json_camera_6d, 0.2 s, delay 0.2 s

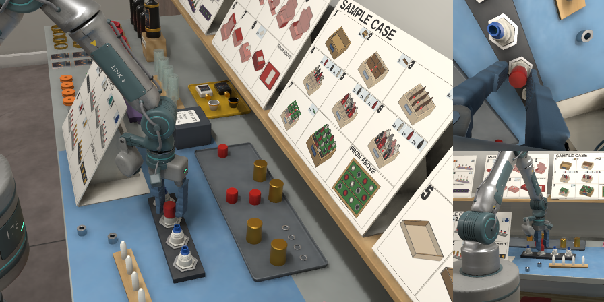R -154 136 1301, -3 84 54, -94 -22 28, 38. Base. Camera 881, 2 -84 -54
{"arm": {"position": [-0.154, 0.136, 1.301], "rotation": [-0.349, 0.499, -0.793, -0.937, -0.216, 0.276], "gripper": 0.038}, "base": [0.000, 0.000, 0.000]}

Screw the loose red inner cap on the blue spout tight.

{"arm": {"position": [-0.154, 0.136, 1.300], "rotation": [-0.231, 0.521, -0.821, -0.972, -0.154, 0.176], "gripper": 0.038}, "base": [0.000, 0.000, 0.000]}
